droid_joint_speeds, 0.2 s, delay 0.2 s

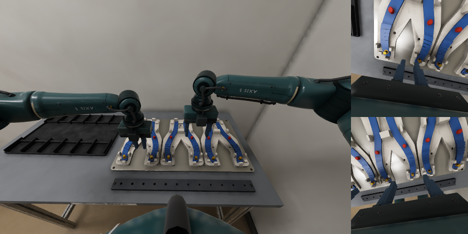R joints 99 28 -95 100 -83 87 -109, 446 -81 1021, 0 0 -100, 0 -100 0, 70. L joints 98 40 -103 110 -88 81 -111, 424 150 967, 0 2 -100, 0 -100 -2, 23. Torso joints 423. Base. Camera 115 1 1363, 79 1 -62, 1 -100 0

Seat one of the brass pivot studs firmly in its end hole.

[0.00, 0.00, 0.00, 0.00, 0.00, 0.00, 0.00, 0.36, -0.07, -0.14, -0.01, -0.02, -0.06, -0.04, 0.13, 0.79, 0.000, 0.000, 0.000, 0.00]
